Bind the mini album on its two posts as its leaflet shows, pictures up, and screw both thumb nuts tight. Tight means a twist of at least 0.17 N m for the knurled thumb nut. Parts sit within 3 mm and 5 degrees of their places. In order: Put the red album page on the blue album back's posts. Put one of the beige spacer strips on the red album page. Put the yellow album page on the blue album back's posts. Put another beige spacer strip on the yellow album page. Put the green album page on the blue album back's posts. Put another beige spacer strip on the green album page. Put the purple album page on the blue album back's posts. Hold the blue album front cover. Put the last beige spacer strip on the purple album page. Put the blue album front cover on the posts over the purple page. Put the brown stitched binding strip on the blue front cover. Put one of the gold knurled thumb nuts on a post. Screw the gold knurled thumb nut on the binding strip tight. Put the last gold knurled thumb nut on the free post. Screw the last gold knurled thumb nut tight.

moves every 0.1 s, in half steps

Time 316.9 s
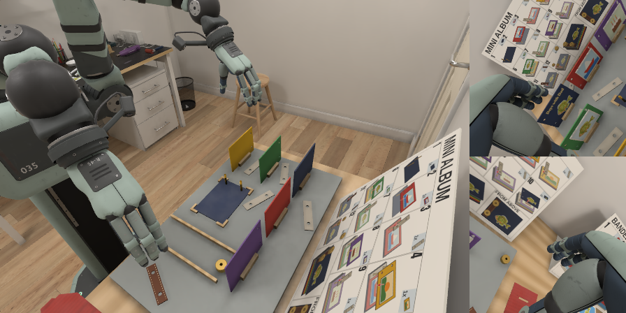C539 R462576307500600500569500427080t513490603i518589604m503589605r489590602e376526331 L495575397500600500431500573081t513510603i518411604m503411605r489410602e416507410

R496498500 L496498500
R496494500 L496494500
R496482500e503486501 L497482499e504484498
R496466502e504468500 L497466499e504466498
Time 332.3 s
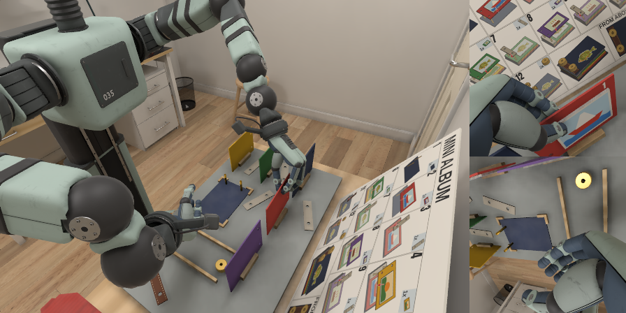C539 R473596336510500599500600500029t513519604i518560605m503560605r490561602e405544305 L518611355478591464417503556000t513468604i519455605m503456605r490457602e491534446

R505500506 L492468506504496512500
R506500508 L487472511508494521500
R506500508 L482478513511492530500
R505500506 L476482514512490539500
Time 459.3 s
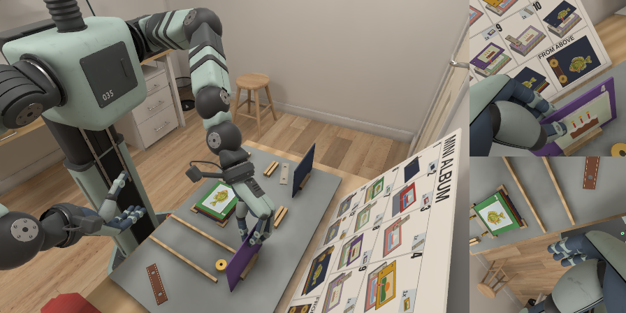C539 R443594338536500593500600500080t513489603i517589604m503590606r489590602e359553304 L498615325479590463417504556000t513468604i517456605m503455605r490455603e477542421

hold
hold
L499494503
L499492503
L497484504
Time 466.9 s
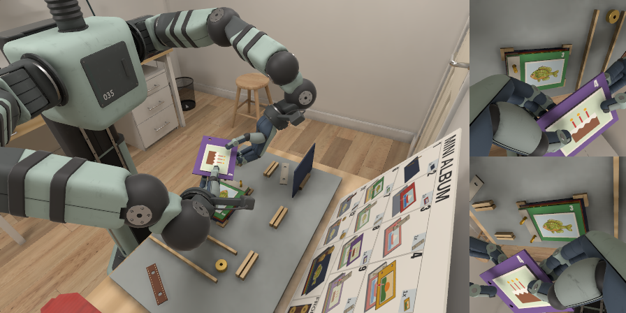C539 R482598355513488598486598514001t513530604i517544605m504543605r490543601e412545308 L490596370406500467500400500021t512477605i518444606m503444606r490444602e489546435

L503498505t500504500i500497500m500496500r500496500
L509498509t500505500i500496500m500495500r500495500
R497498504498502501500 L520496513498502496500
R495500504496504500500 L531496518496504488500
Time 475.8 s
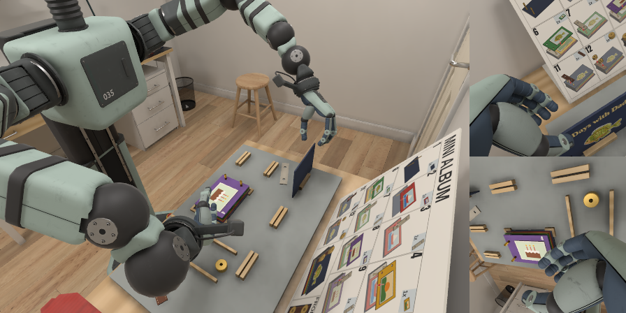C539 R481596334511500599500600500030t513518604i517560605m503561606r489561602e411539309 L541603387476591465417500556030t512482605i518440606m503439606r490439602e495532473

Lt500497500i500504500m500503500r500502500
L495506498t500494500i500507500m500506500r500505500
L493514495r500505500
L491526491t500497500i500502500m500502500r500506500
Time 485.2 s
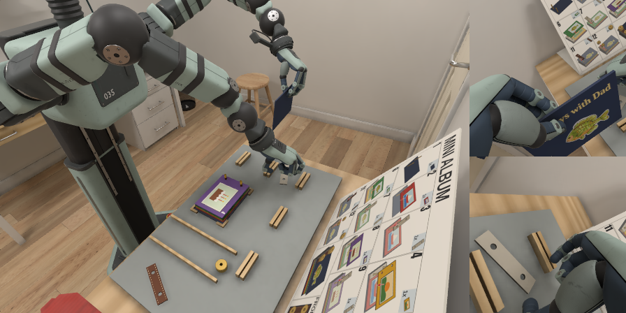C539 R522626381500600500598500479031t513509592i513568592m505537562r492534556e450530366 L530588422476591465417500556000t513466604i519455605m504455605r490456602e482526509

R496520497t500504498i500497499
R496520497t500503499i500496500
R495520498i500499500e505522493
R496520500i501497500m500500499r500500499e505526488
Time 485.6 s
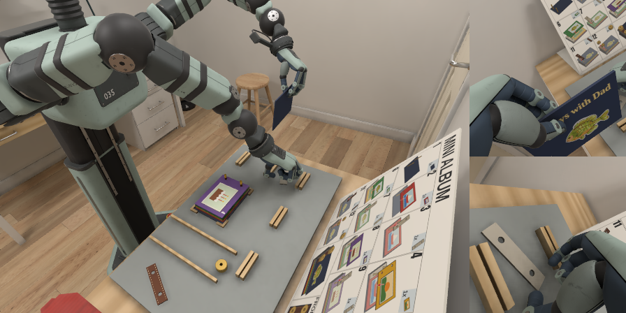C539 R522631380500600500598500479022t513515590i514562591m505537562r492534556e451533365 L530588422476591465417500556000t513466604i519455605m504455605r490456602e482526509

R496518497i500499500m500499500r499500500e507528488
R497516499t500501500m500500501r500500501e505522493
R497512499t500502500i500498499m500500499r500500499
R498510496t500504500i500496499m500500497r500500497
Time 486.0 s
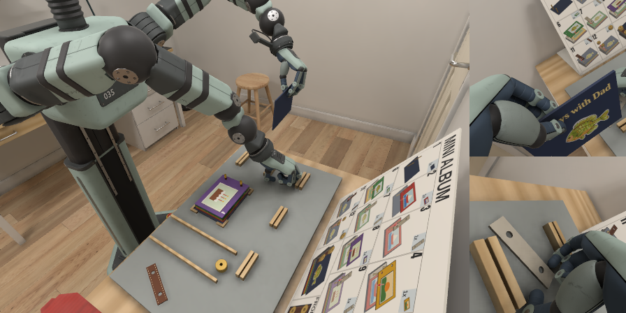C539 R522634381501600500598499479019t513516590i514560591m505536562r492534555e452537363 L530588422476591465417500556000t513466604i519455605m504455605r490456602e482526509

Rt500501500i499501501m500501500r500499500
Rt500501501i499503502m500500501r500500501
Rt501502501i500499502m500500502 Lt502484493i498512495r500503499
Rt501504501i500497502
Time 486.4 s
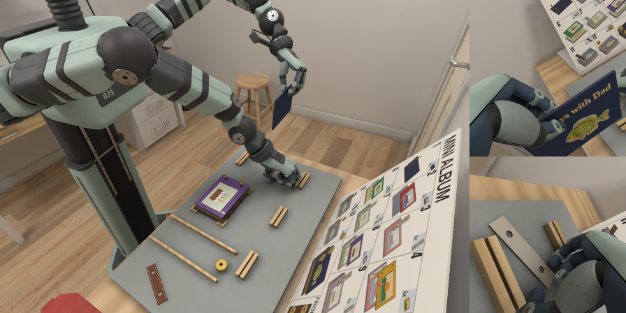C539 R522634380501600500598499479016t514518590i514558591m505537562r492534555e452537363 L530588422476591465417500556000t514466604i520455605m504455605r490456602e482526509

Rt501504500i500496501
Rt500505501i500496501
Ri500496501
Ri500496501
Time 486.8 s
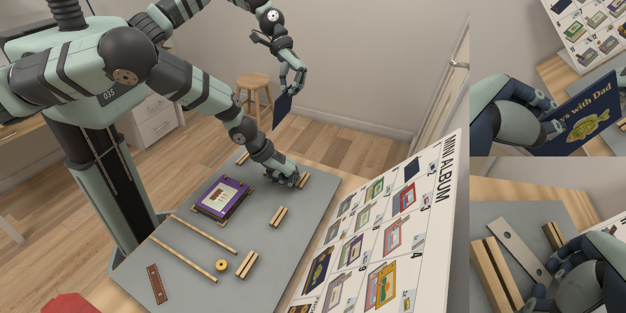C539 R522634380501600500598499479010t514523590i515553591m505536562r492534555e452537363 L530588422476591465417500556000t514466604i520456605m504455605r489456602e482526509

Rt500503500i500496501
Rt500503500i500500501
Rt500501499i500499499
Rt500503499i500497499m500500497r500500498
hold
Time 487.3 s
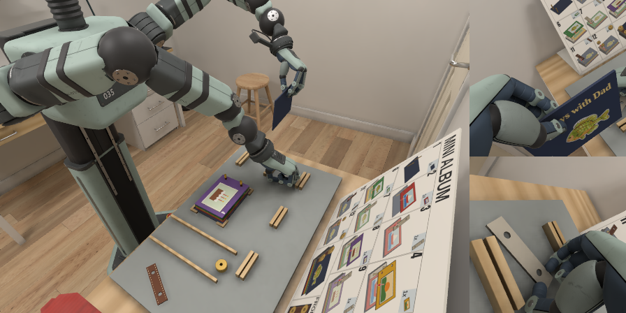C539 R522634380501600500598499479008t514524590i515553591m505537562r492534555e452537363 L530588422476591465417500556000t514466604i520456605m504455605r489456602e482526509

Rr500500498
Rm500500497r500500498
hold
R497504499i501496499m500500497r500500498
R497502499
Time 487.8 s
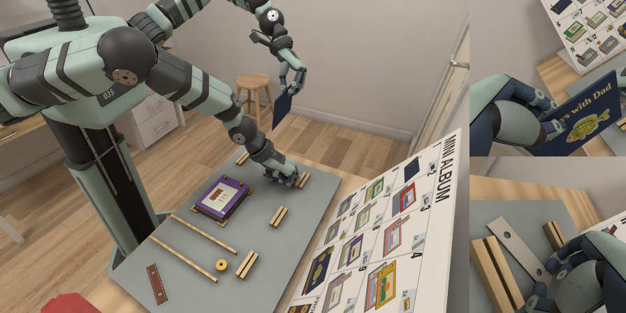C539 R522634380500600500598500479008t514524590i515553591m505537557r492534552e452537363 L530588422476591465417500556000t514466604i520456605m504455605r489456602e482526509

R496496500m500500498r500500498
R496490500
R496480500t500503499i500495499m500501498r500501498 Lt500484493i497513494r501503498
R495472498
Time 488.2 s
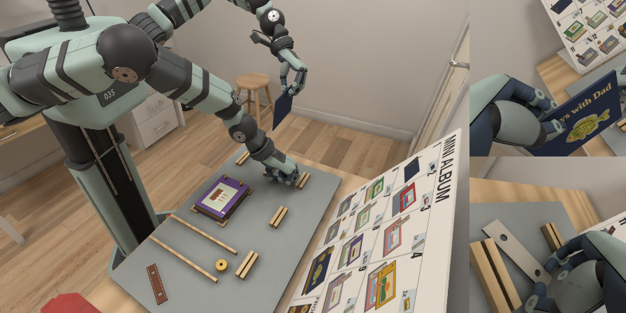C539 R522632380500600500598500479008t514524591i515552591m505537555r492534549e451535363 L530588422476591465417500556000t514466604i521456605m504456605r490457602e482526509

R496468500t501504498
R496464500500498500500r500501499
R490462498503490501500
R482462495504480505500 Lt501482493m500502499r500502499
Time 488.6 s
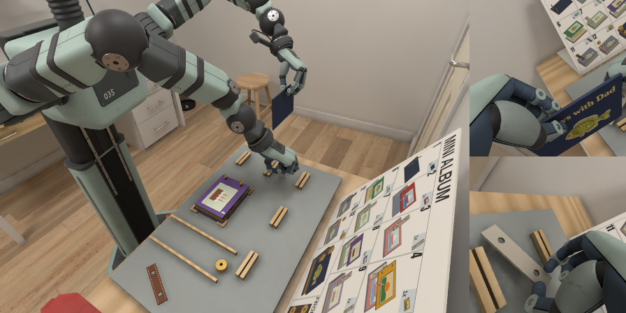C539 R521625380500600500598500482008t515524591i515552592m505538554r492536548e449529362 L530588422476591465417500556000t514468604i522458605m504456605r490456602e482526509

R472466489507468505500
R463472487509456509500
R454480485512444510500
R449484483512438512500
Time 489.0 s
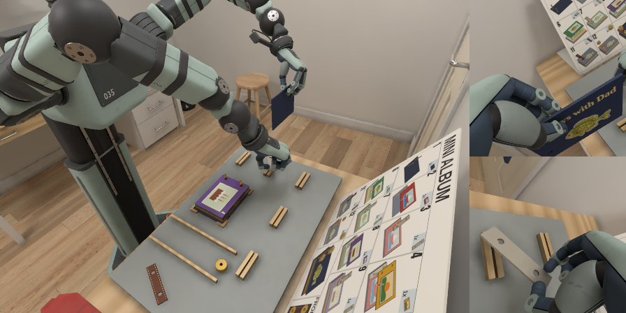C539 R514619379493600505599506512008t515524591i515552592m505538554r492536548e444523351 L530588422476591465417500556000t514468605i522458605m504456605r490455602e482526509

R447486479513434514500
R446486480513434514500
R446484482515436513500
R450486484512440512500
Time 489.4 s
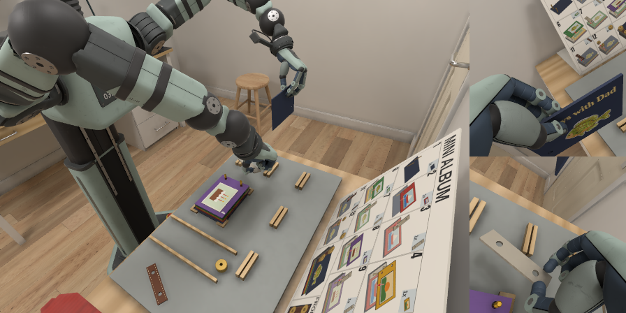C539 R503616375481598509581511557008t515524591i515552592m505538554r492536548e438522341 L530588422476591465417500556000t514468605i522458605m504456605r490455602e482526509

R457498485510448511500
R466508490509458509500t499503499i501495497
R477514494507470505500
R485514496504482505500
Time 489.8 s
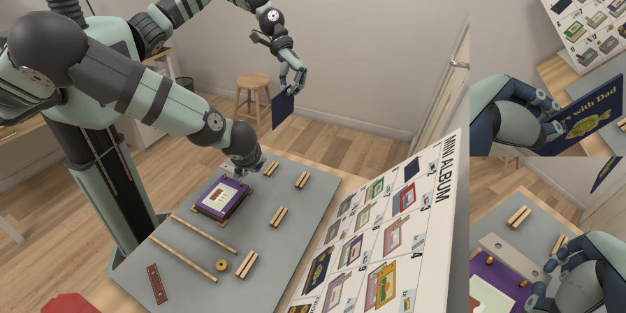C539 R496617373473596507559511580008t515524591i515552592m505538554r492536548e439526339 L530588422476591465417500556000t514468605i522458605m504456605r490455602e482526509

R492512497 Lt502481492i495510495r501504498
R496510500500498500500
hold
Lr500502499
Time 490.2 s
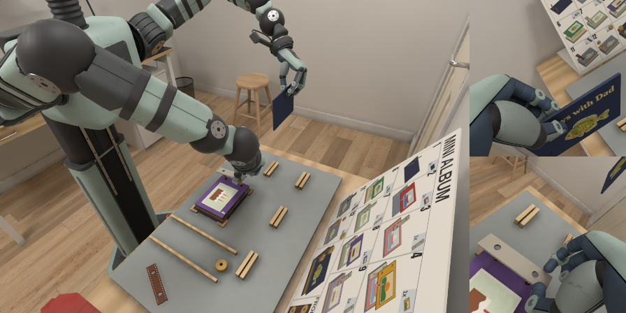C539 R495619373472596507556511582008t514524591i515552592m505538554r492536548e440528339 L530588422476591465417500556000t514467604i521457605m504456605r490456602e482526509

hold
hold
R500504500500498504500
R503512501503496510500
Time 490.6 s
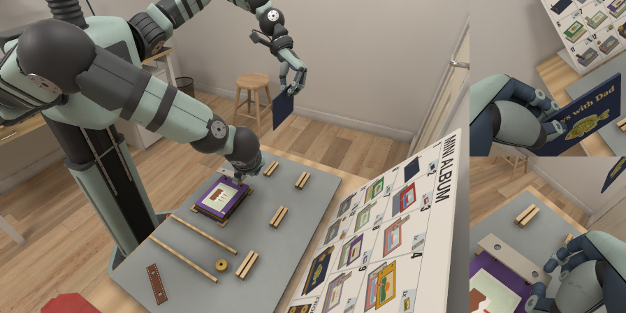C539 R495620373470595507555511583008t514524591i515552592m505538554r492536548e440529339 L530588422476591465417500556000t514467604i521457605m504456605r490456602e482526509

R503516501503496510500
R502514499502498508500
R501510497
R498508496499500503500
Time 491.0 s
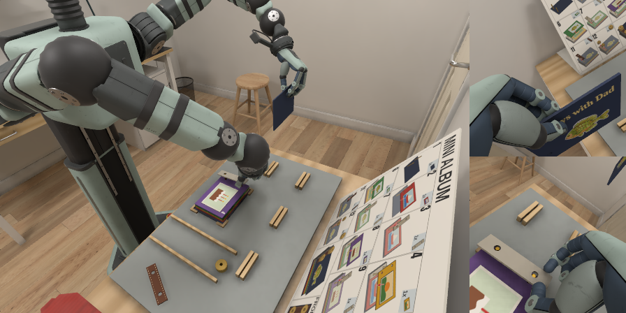C539 R496623373464593507553513584008t514524591i515552592m505538554r492536548e443534340 L530588422476591465417500556000t514467604i521457605m504456605r490456602e482526509

R496506497
R496504497
R497502499503500501500
R498502501
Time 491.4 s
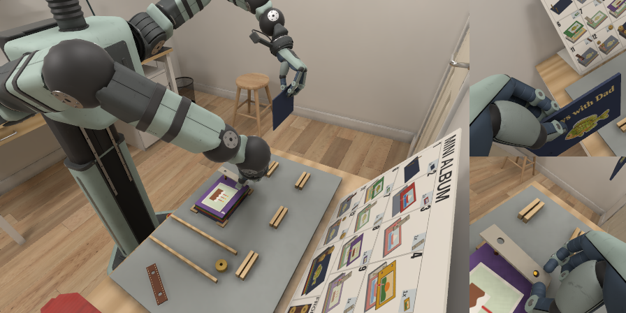C539 R496624373463593507552514584008t514524591i515552591m505538554r492536548e444535340 L530588422476591465417500556000t514467604i521457605m504456605r490456602e482526509

R499502503502500504500
R499502503502500504500
R497502499502500504500
R496502497504500503500
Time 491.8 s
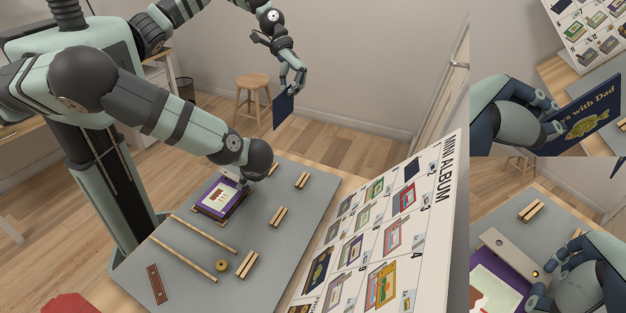C539 R496625373461592509552514584008t514524591i515551591m505538554r492536548e444537340 L530588422476591465417500556000t514467604i521457605m504456605r490456602e482526509

hold
hold
hold
R497494499
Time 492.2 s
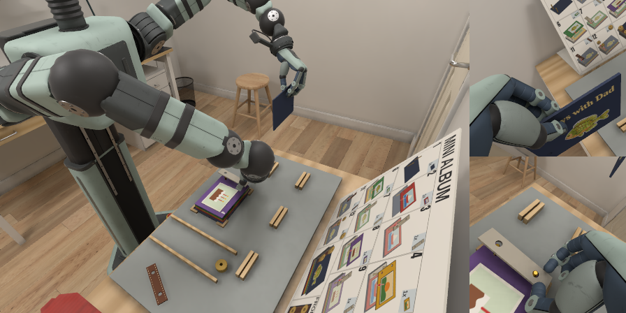C539 R496625373460591510552513584008t514524591i515552591m505538554r492536548e444538340 L530588422476591465417500556000t514467604i521457605m504456605r490456602e482526509

R498490501
R496484500
R496482500
R495486498
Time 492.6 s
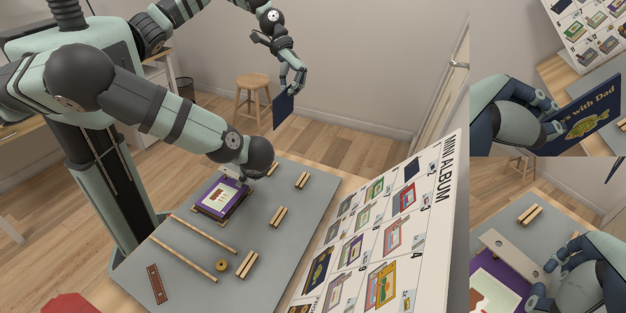C539 R496622373461591510552513584008t514524591i515552591m505538554r492536548e444536340 L530588422476591465417500556000t514467604i521457605m504456605r490456602e482526509

R496492500
R497494499
hold
hold
hold
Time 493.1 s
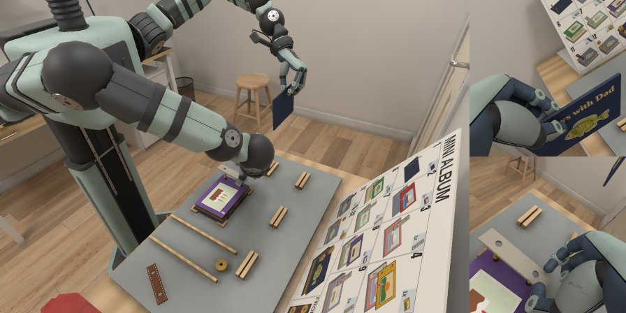C539 R496621373460591510552513584008t514524591i515552591m505538554r492536548e443535340 L530588422476591465417500556000t514467604i521457605m504456605r490456602e482526509

R496500500495500494500
R494502501488498488500
R494502501485498483500
R496502500484498481500
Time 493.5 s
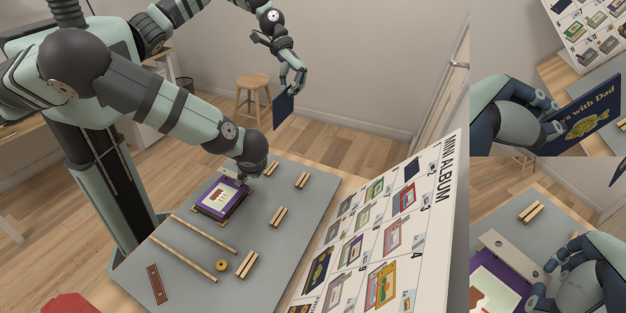C539 R496622373467594503552516584008t514524591i515552591m505538554r492536548e443530342 L530588422476591465417500556000t514467604i521457605m504456605r490456602e482526509

R497502499488500486500
R497504499495500494500e498498501
R496506497e500508496
Re503510496
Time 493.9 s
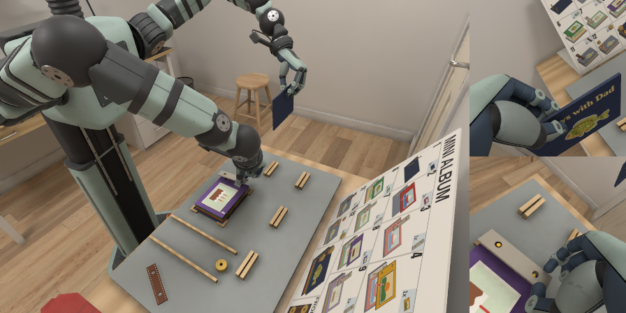C539 R496623373473596498553517583008t514523591i515552591m505538554r492536548e442528343 L530588422476591465417500556000t514467604i521457605m504456605r490456602e482526509

R496502497
Rt500504497i501496499
R498502501501500502500
R499502503
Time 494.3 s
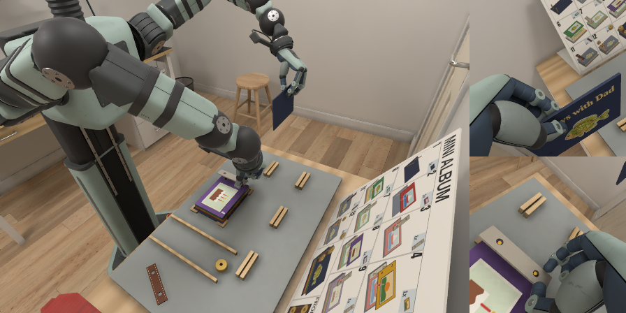C539 R496623373473596498553517583008t514524591i515552592m505538554r492536548e442529343 L530588422476591465417500556000t514467604i521457605m504456605r490456602e482526509

R499502503502500504500
R498504501502500504500
R497504499504500503500 Lt502481492i496510495m500503498
R497504499504500503500
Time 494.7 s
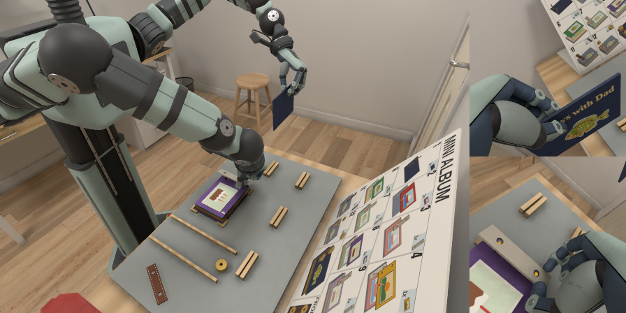C539 R496624373470595499553517583008t514524590i515552592m505538554r492536548e443531343 L530588422476591465417500556000t514467604i520457605m504456605r490456602e482526509

hold
R497500499 Li499510496
hold
hold
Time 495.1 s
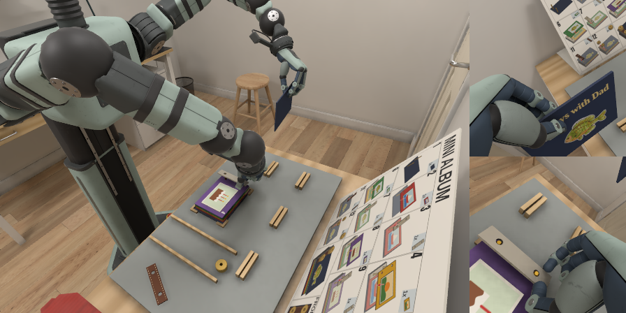C539 R496625373469595500552517583008t514524590i515552592m505538554r492536548e443531342 L530588422476591465417500556000t514466604i518455606m504456604r490457601e482526509

R497494499
R497490499
R496486500
R496484500 Li498512495r500501500
